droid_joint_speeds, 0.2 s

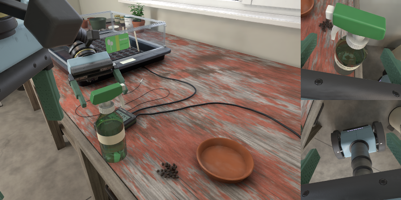R joints 92 13 -73 92 -88 108 -101, 422 -12 301, 0 0 -100, 0 -100 0, 110. L joints 40 89 -59 123 117 -22 -45, 407 283 185, 52 -66 -54, -78 -62 0, 105. Torso joints 281. Camera 578 -163 458, -9 84 -54, 100 9 -3

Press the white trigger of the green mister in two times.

[0.00, 0.00, 0.00, -0.01, 0.00, 0.00, 0.00, 0.00, 0.04, -0.39, -0.03, -0.13, -0.75, -0.04, 0.63, 0.22, 0.000]
